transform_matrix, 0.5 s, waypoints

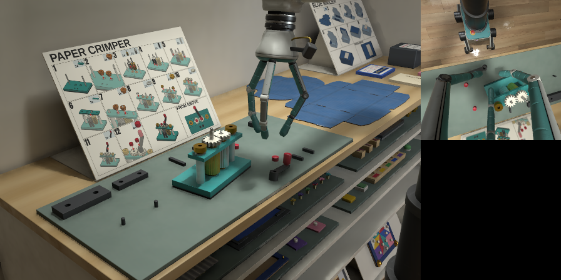R 363 -21 122, -6 18 -98, 62 77 11, 46, tips 0 -30 200, 25 14 200, -25 15 199. Base. Camera -152 692 485, 63 -66 -40, -73 -69 -1
matrix: -0.779 0.625 -0.057 0.363 0.608 0.774 0.180 -0.021 0.156 0.105 -0.982 0.122; gripper: 0.046; thumb: 0.000 -0.030 0.200; index: 0.025 0.014 0.200; middle: -0.025 0.015 0.199
base: 0.000 0.000 0.000

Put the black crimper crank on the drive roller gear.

matrix: -0.661 0.748 -0.049 0.352 0.727 0.656 0.200 -0.037 0.182 0.097 -0.978 0.067; index: 0.025 0.014 0.199
